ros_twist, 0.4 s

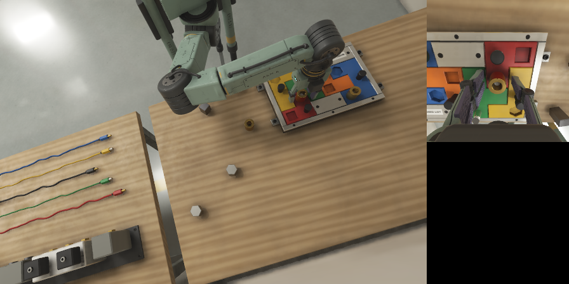R 604 191 55, 0 0 -100, -11 -99 0, 55. Base. Camera 875 -111 769, -33 -3 -94, 38 91 -16

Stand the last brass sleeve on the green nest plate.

twist: {linear: {x: -0.003, y: -0.059, z: 0.110}, angular: {x: 0.00, y: 0.00, z: 0.00}}
gripper: {position: 0.055}
cmd_vel: {linear: {x: 0.000, y: 0.000}, angular: {z: 0.000}}
